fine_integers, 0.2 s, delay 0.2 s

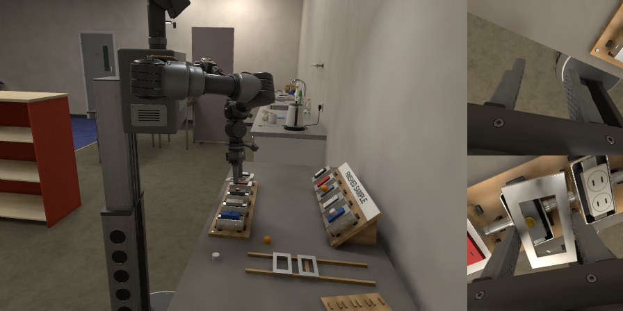R 357 48 140, 7 -15 -99, -31 -94 13, 57. L 357 467 205, 0 0 -100, 2 -100 0, 45. Base. Camera 277 -1206 619, 4 96 -29, 100 -4 2
35665,4782,13950,29600,-4608,1366,5681,35673,46725,20540,-31405,-245,22,4502,0,0,0

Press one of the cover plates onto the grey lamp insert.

35371,7204,10333,29712,-2602,1429,4593,35691,46715,20534,-31424,-249,21,4502,2,0,-1
